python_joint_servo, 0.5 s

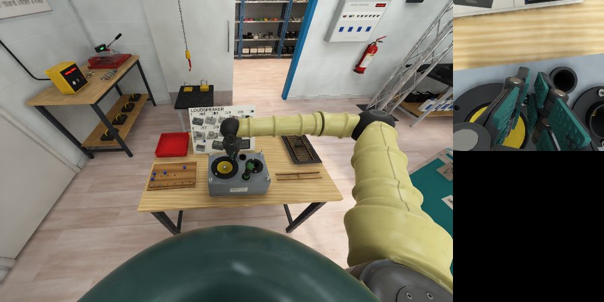R joints 87 40 83 121 -111 -88 107, 651 -91 167, 23 -11 -97, -42 -91 0, 10. Torso joints 754. Base. Head -5 48. Camera 129 -7 781, 67 -6 -74, -9 -100 0
arm.servo_j([1.512, 0.703, 1.443, 2.111, -1.944, -1.531, 1.868])
arm.gripper.move(0.010)
torso.move(0.754)
base.move(0.000, 0.000, 0.000)
head.move(-0.087, 0.838)

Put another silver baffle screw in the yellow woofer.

arm.servo_j([1.492, 0.702, 1.452, 2.108, -1.958, -1.535, 1.866])
arm.gripper.move(0.000)
torso.move(0.756)
head.move(-0.086, 0.838)
